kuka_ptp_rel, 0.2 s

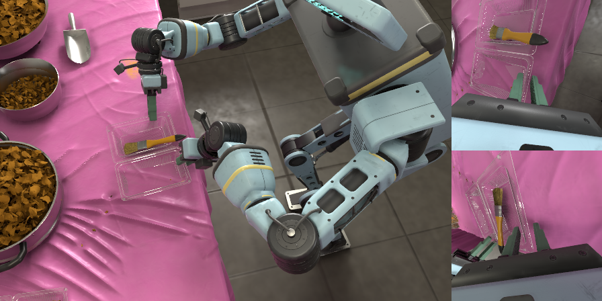R joints 75 22 -26 91 -116 92 35, 594 -127 779, 14 58 -80, 6 -81 -58, 28. L joints -67 146 85 117 -133 64 1, 533 49 779, 50 -30 -81, -86 -6 -50, 16. Torso joints 305. Camera 576 702 1826, -13 -53 -84, -97 23 0

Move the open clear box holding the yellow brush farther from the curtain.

R: GRIP(29.6)
L: GRIP(21.9)
